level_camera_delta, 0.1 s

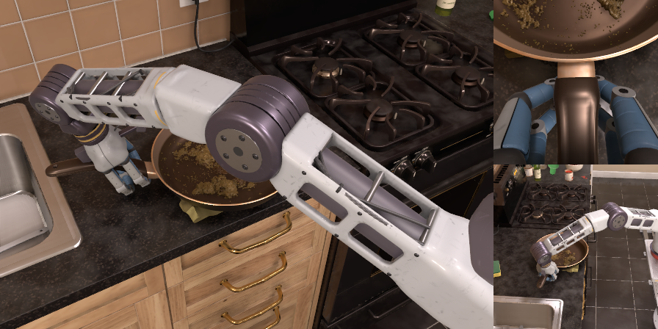R -208 742 719, 35 93 12, 32 0 -95, 1, tips 18 -11 144, 18 6 145, -18 5 145, -18 -7 145. Base. Camera 772, 1 69 72, 100 -2 0

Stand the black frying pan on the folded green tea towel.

R500501500500500499506t500494501i500506499m500508500r500493500 B500500500
